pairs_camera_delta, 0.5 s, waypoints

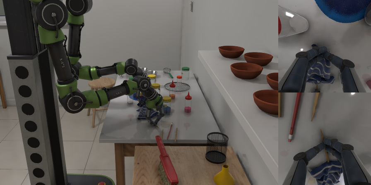R 81 155 1527, 2 93 37, -96 12 -26, 0, tips 0 -7 143, 12 6 146, -12 8 146. L 27 54 1739, 1 93 37, 96 -11 25, 0, tips 0 2 141, 12 -3 143, -12 -7 145. Base. Camera 728, -1 -93 -37

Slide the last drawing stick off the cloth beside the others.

R: position x=-1 y=+6 z=+1 rotation rx=-0.2 ry=-0.1 rz=+0.4 thumb thumb_x=+0 thumb_y=+2 thumb_z=+0 index index_x=+0 index_y=-2 index_z=-1 middle middle_x=+0 middle_y=-3 middle_z=-1 | L: position x=+1 y=-6 z=+12 rotation rx=-0.1 ry=-1.3 rz=-0.4 thumb thumb_x=+0 thumb_y=-12 thumb_z=-6 index index_x=+0 index_y=+9 index_z=-4 middle middle_x=+0 middle_y=+15 middle_z=-7 | base forward=+0 left=+0 turn_left=+0.0
